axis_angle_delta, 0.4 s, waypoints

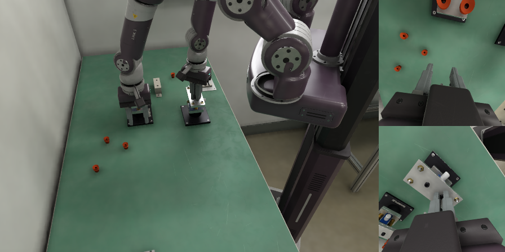R 332 18 932, 0 1 -100, -99 11 0, 9. L 465 220 947, 0 0 -100, -86 -51 0, 40. Base. Camera 74 807 1554, 25 -69 -68, -94 -34 -1

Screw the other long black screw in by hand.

right position: 0.0 0.0 0.0; rotation: -0.02 0.00 -1.00 27.4; gripper: 0.0
left position: 0.0 0.0 0.0
base: 0.0 0.0 0.0
